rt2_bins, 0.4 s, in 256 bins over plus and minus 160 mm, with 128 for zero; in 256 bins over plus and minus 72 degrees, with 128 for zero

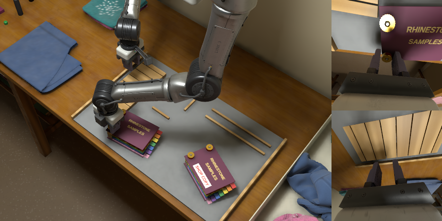R 34 -159 928, 0 0 -100, 100 6 0, 30. L 268 -39 896, 0 0 -100, 2 100 0, 30. Base. Camera 799 666 2185, -44 -38 -81, -65 76 0

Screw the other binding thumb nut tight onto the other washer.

0 128 128 128 128 128 128 173 128 128 129 128 128 187 189 128 128 128
